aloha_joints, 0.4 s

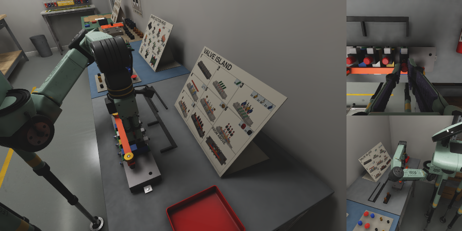R joints -51 110 62 129 57 98 -85, 521 -109 133, 0 0 -100, 0 -100 0, 15. Torso joints 616. Base. Camera 500 -524 517, 27 72 -64, 91 -40 -6
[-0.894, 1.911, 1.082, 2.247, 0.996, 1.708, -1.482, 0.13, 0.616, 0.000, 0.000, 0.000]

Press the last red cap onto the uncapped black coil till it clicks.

[-0.890, 1.902, 1.108, 2.228, 1.021, 1.706, -1.458, 0.07, 0.616, 0.000, 0.000, 0.000]
